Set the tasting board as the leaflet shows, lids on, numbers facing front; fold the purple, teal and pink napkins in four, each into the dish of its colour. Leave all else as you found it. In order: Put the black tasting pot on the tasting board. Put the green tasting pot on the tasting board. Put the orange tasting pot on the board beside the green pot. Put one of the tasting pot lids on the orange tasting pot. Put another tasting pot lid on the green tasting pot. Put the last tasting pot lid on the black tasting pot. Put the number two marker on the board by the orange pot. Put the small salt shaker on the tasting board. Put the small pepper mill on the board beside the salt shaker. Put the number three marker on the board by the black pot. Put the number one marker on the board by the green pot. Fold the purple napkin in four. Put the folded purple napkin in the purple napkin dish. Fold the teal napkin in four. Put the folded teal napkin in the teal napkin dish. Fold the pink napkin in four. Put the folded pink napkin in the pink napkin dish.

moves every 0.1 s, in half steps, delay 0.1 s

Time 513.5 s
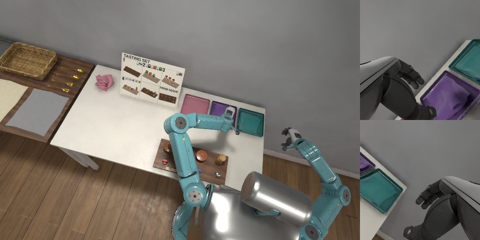C563 R669747350504599514525486596050t515514624i521579625m504580625e710736276 L595762389510597524460526412050t515485624i521421626m504420625e512699340

B499508501
B498514501
B498520502
R498500499 B498526502
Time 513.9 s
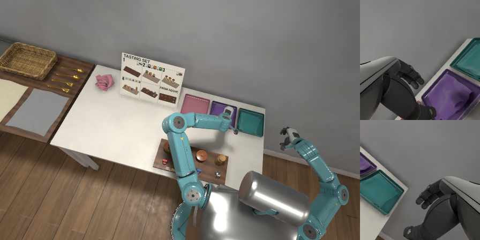C563 R666747351503599514525486596050t515514624i521579625m504580625e707736277 L592762390510597524460526412050t515485624i521421626m504420625e509699341

B497532503
B496537503
B496541503
B496546504
